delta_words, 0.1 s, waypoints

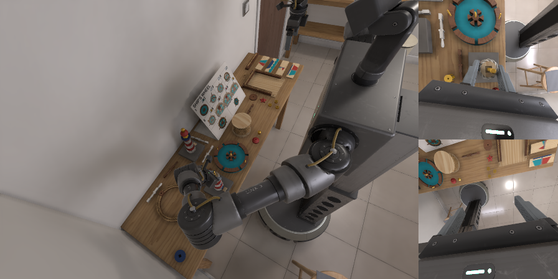R 308 615 910, 0 100 0, 49 0 87, 110. L -100 944 382, 35 87 35, 72 0 -70, 39. Base. Camera 1118, -12 84 53, 99 14 0

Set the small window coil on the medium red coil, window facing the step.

R right 0 tipaway 0 L down 31 tipaway 0 close 10 B500500500
